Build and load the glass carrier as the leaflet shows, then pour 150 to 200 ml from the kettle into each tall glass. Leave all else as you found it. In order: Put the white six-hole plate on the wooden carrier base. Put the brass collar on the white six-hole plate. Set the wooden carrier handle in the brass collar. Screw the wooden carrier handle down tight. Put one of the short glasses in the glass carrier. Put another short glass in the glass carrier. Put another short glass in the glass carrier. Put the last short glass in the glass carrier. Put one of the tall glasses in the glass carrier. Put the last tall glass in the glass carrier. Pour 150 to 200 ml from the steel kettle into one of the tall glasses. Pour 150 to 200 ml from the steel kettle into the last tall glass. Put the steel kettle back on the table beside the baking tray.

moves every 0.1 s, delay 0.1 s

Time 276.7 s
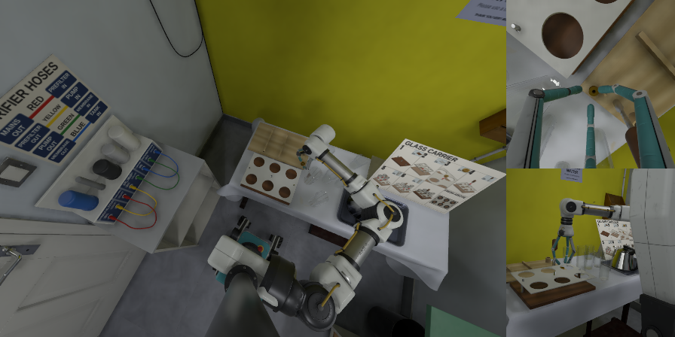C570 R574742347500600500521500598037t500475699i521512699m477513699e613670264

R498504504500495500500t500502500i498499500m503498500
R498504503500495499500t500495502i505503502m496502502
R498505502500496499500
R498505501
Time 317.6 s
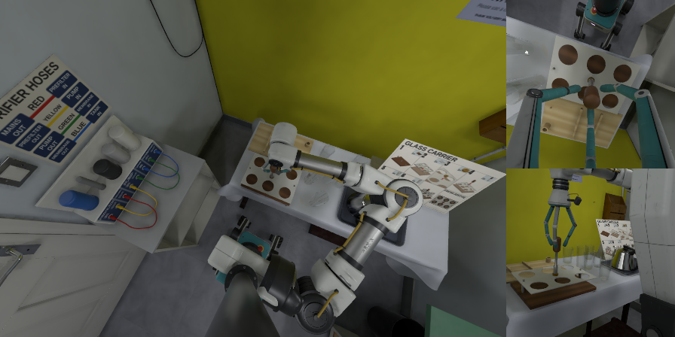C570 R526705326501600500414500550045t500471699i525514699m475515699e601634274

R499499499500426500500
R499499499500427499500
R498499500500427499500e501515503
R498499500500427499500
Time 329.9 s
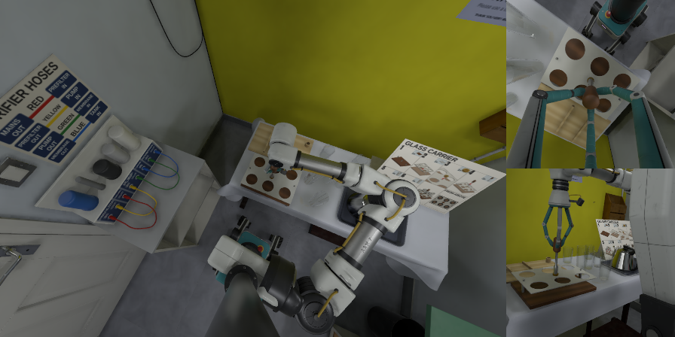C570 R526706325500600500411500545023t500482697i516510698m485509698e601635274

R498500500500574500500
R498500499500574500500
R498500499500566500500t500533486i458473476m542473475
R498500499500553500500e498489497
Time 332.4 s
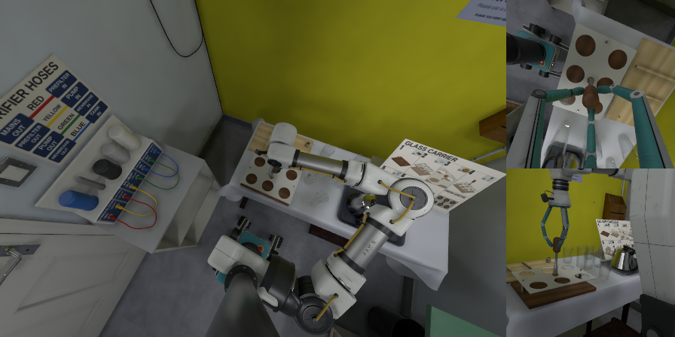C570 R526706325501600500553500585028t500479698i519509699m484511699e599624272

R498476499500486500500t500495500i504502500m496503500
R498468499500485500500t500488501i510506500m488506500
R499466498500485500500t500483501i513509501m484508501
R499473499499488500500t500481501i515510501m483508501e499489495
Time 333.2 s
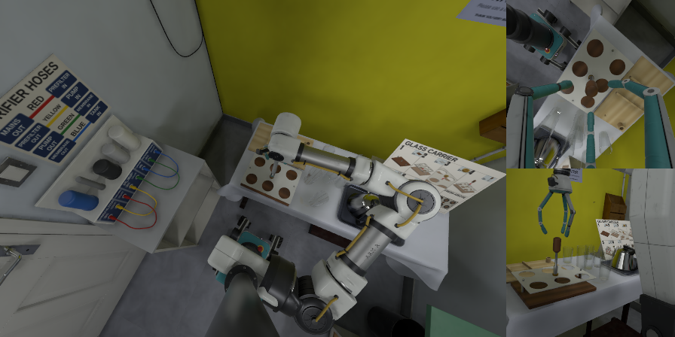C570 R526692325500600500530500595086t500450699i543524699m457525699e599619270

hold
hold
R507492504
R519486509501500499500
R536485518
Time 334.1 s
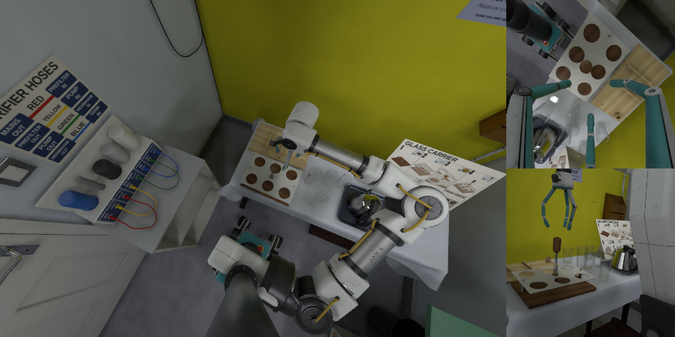C570 R543688334500600500529500596088t500450699i543525699m456525699e605622265

R565497531e512510492
R565499532e508511498
R564499533
R564499532
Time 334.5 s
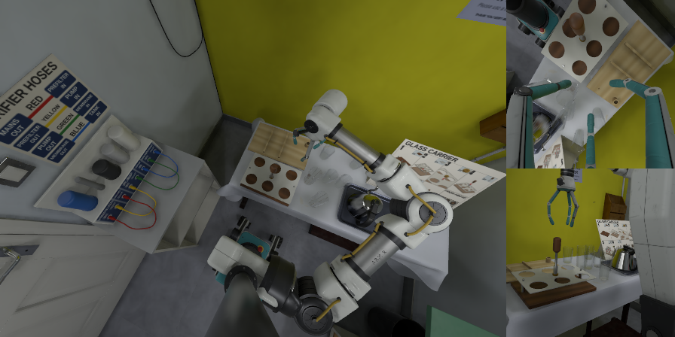C570 R565688344500600500529500596088t500450699i543525699m456525699e608625263

R564499531
R564501531
R562504531e492511513
R557513527e491512515
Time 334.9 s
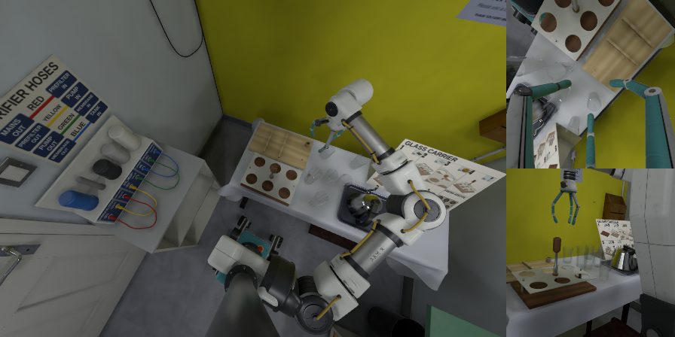C570 R583688353500600500529500596088t500450699i543525699m456525699e608628265

R551523524501499498500
R541534519
R530542514
R519547509
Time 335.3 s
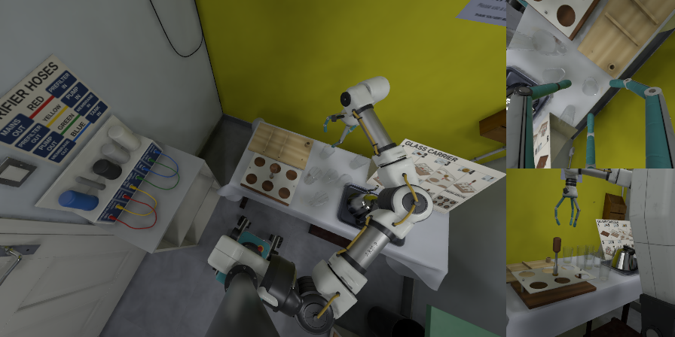C570 R602696362500600500528500596088t500450699i543525699m456525699e605635270

R510548506
R504548502e504526503
R501545501e503522502
R500534499
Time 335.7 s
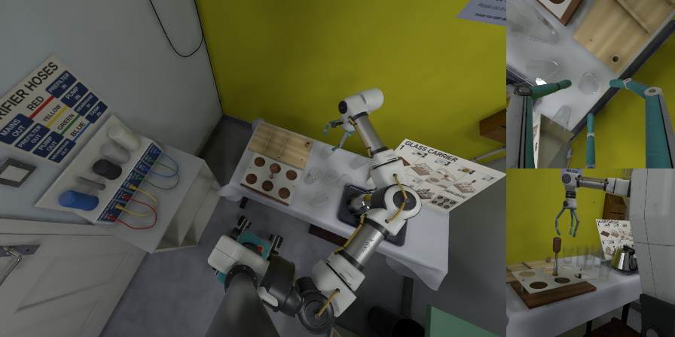C570 R606710364501600500528500596088t500450699i543525699m456525699e606642271

R499522498
R499510499
R499505499500500500500
hold
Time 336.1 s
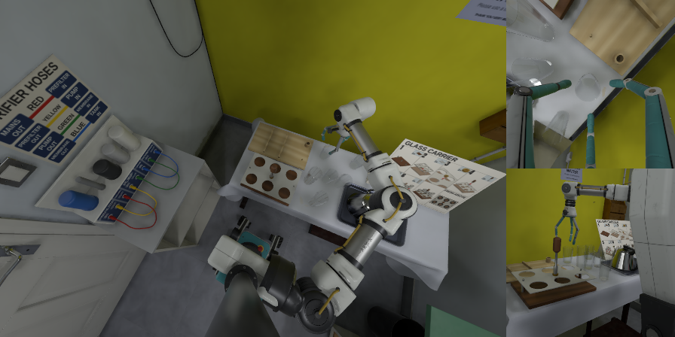C570 R607720364501600500528499596088t500450699i543525699m456525699e607646271

R499500499
hold
hold
R500507497
R501517495
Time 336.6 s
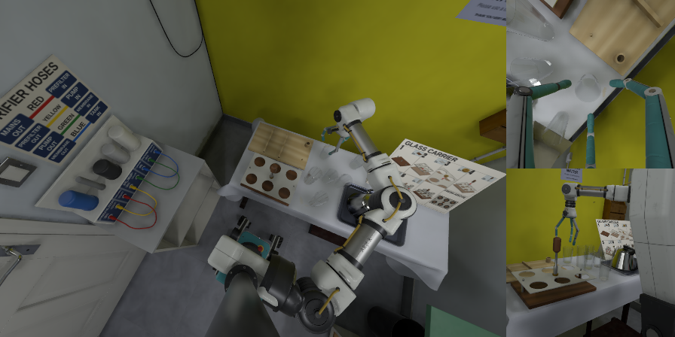C570 R607720364501600500528500596088t500450699i543525699m456525699e607646271

R502527494
R501530495
R500525497
R499518499500500500500
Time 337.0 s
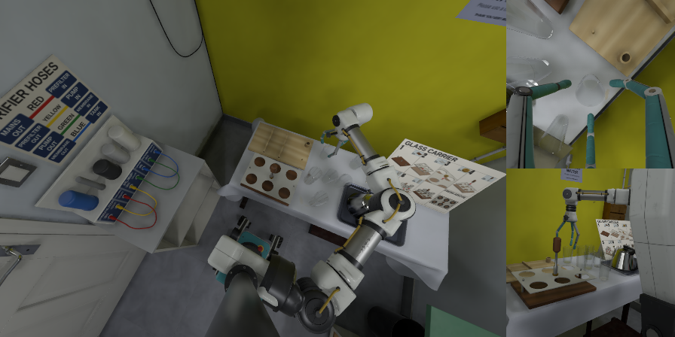C570 R608729362501600500528500596088t500450699i543525699m456525699e609651270

R499509499
hold
hold
hold
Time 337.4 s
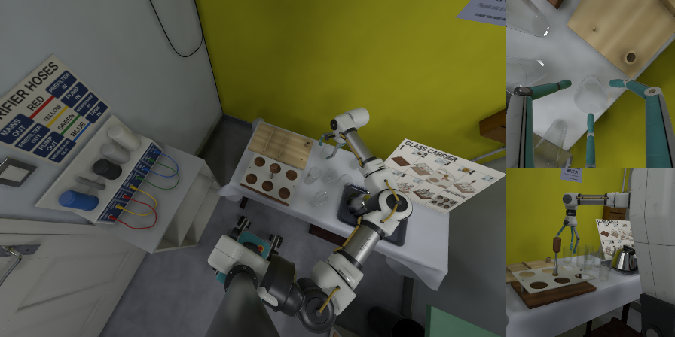C570 R608733362501600500528500596088t500450699i543525699m456525699e609652270

hold
Rt500505500i495498500m504497500
hold
Rt500505500i496498500m504497500
Rt500505500i496497500m504498500
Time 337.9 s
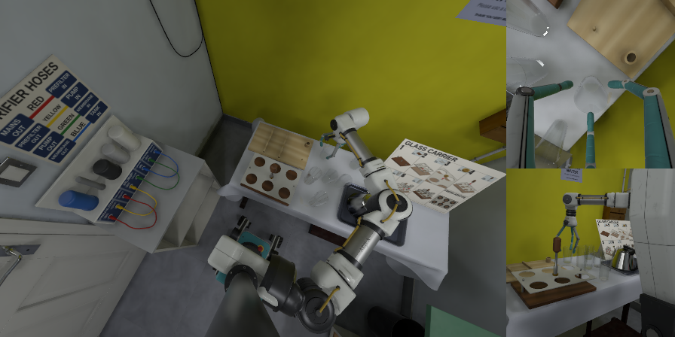C570 R608733362501600500528500596078t500454699i539523699m460523699e609652270

Rt500505500i496497500m504498500
Rt500505500i496497500m504498500
Rt500505500i496498500m504498500
Rt500505500i496498500m504498500
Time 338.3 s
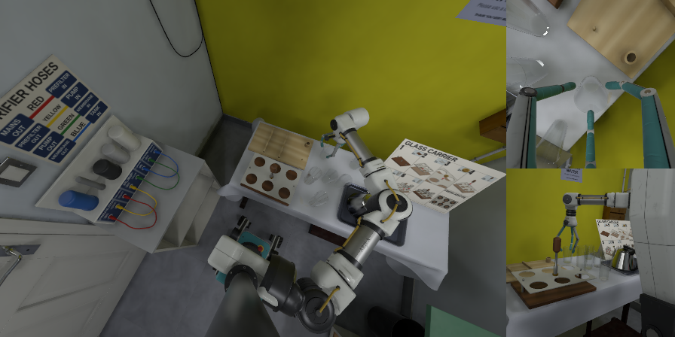C570 R608733362501600500528500596066t500461699i534520700m465520699e609652270

Rt500504500i496498500m504498500
Rt500504500i496498500m504498500
Rt500504500i496497500m504498500
Rt500499500i501500500m504498500
Rt500502500i496497499
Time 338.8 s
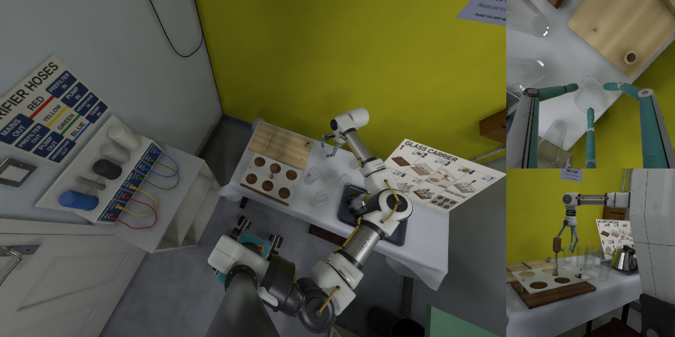C570 R608733362501600500528500596058t500465699i531518700m469518699e609652270

Rt500508498i488494497m509494498
R499494500t500515497i481490495m515491496
R499484500t500515497i481489496m517490496
R496469500m517490495e497485502
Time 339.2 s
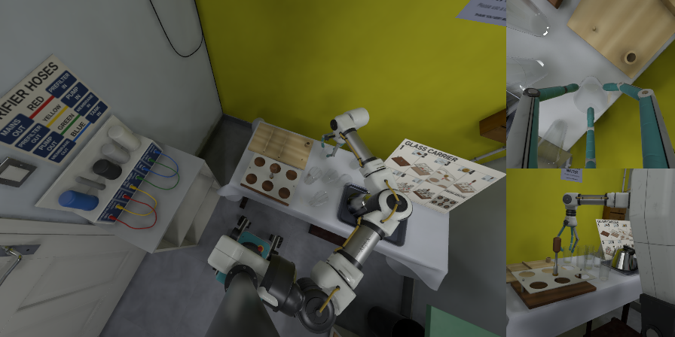C570 R608732362501600500528500596056t500466699i530518699m470517699e609652270

R491455500i483488495e495477503
R480448501i483488495e492474505
R466449503e488476508
R451459504e485481511
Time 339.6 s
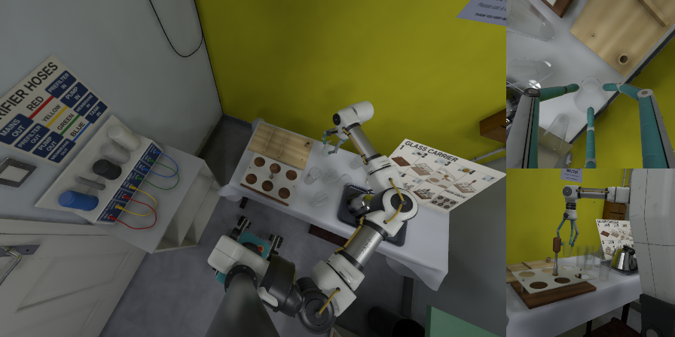C570 R604719363501600500528500596055t500466699i530518699m470517699e607644270

R439473505e483487513
R432486505e481493516
R429494505e479495517
R429497504e478496517
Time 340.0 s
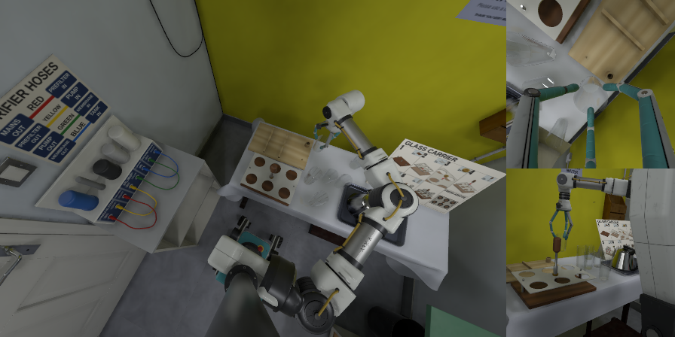C570 R588711365501600500528500596055t500466699i530518699m471517699e603640273

R428497501e477497518
R428498497e478497516
R428498492500500501500e480497514
R429498486e482496512
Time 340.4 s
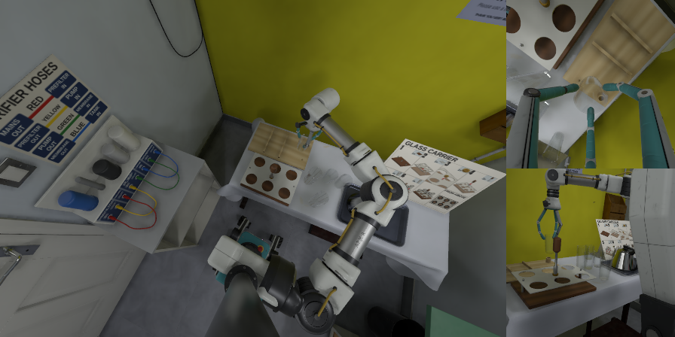C570 R563710365501600500528500596055t500466699i530518699m471517699e595638279

R429498481e483496511
R431498478e483494510
R432498476
R432498474
